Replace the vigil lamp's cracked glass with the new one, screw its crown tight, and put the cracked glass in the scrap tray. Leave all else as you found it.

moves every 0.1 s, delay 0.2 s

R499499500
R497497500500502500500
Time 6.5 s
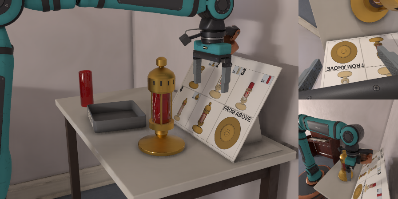C517 R543567504500600500448500585110

R495494501500504500500
R490488503500509500500
R485482505500515500500
R481477506500520500500
R478474507500522500500
R477475507500523500500
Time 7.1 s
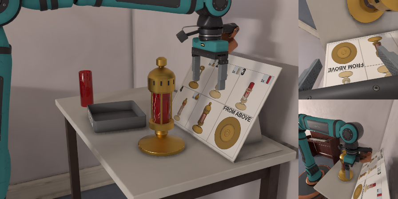C517 R540564505500600500455500590110

R477476507500523500500
R477477507500524500500
R477477507500524500496
R478479507500524500500
R478480507500523500491
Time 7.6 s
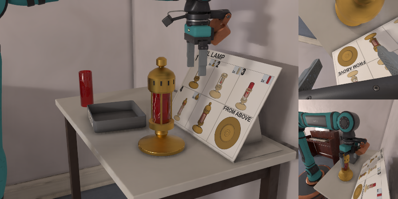C517 R531554508500600500487500599110

R477481507500523500500
R477482508500523500492
R477484507500523500500
R477484507500524500492
R477485507500524500500
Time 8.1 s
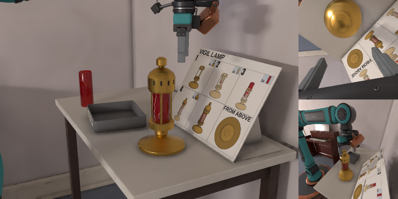C517 R522546511500600500522500598089

R477486507500524500492
R478488507500523500500
R478489506500522500497
R481491505500519500500
R486494504500515500500
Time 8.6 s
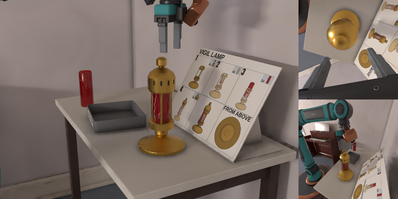C517 R513541514500600500554500584073

R491496503500509500500
hold
R497498500
hold
hold
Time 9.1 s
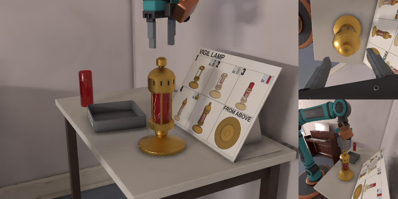C517 R508539516500600499569500572070

hold
hold
hold
R499498499
hold
R498498498
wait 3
R500500500500500500489
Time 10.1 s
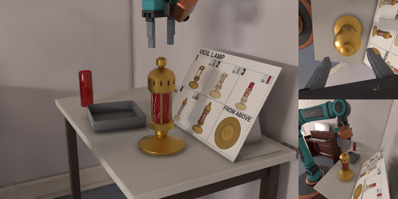C517 R507538515500600500569500572070

R499506498
R499514497501500500490
R499524496
R499529496501500500496
R499529498
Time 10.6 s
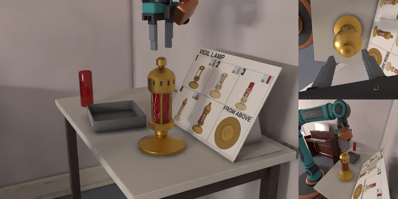C517 R507541515500600500569500572052

R499525499
R499516499
hold
hold
R499499500500500500460
